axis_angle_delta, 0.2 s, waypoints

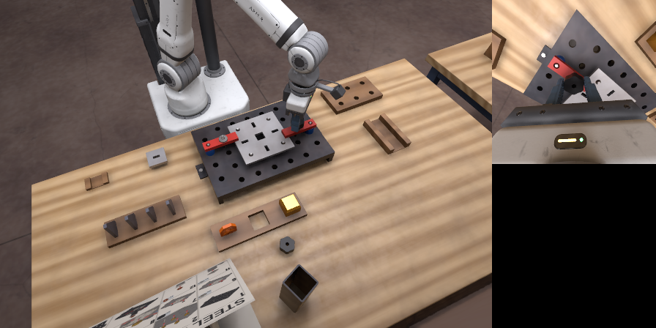R 435 245 890, 0 0 -100, 70 -72 0, 38. Base. Camera 909 -76 1522, -53 17 -83, 38 92 -5

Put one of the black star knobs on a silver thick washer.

position: 0.0 0.0 -0.1; rotation: 0.09 0.21 0.97 0.1; gripper: 4.9
